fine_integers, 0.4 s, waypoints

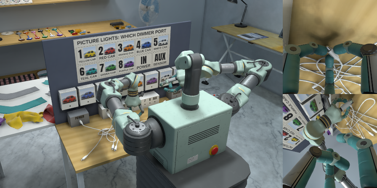R 433 -179 260, 64 59 -49, -77 49 -41, 35, tips 0 28 103, 21 12 147, -21 12 147. L 567 -60 22, 0 0 -100, -62 -78 0, 13, tips 0 16 133, 11 -8 132, -11 -7 131. Base. Camera -667 623 924, 76 -45 -47, -51 -86 0
43337,-17947,25986,-12081,17038,1595,3512,0,2828,10275,2089,1203,14689,-2106,1212,14651,56696,-6007,2242,29663,-10330,-27,1279,0,1622,13251,1133,-766,13191,-1103,-741,13144,0,0,0

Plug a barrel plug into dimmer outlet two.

44041,-16064,25934,-12079,17037,1597,3517,0,2826,10303,2112,1225,14700,-2177,1188,14678,56628,-5824,5079,29717,-10209,-60,898,0,1362,13083,1017,-559,13124,-1078,-621,13113,14,-9,-2
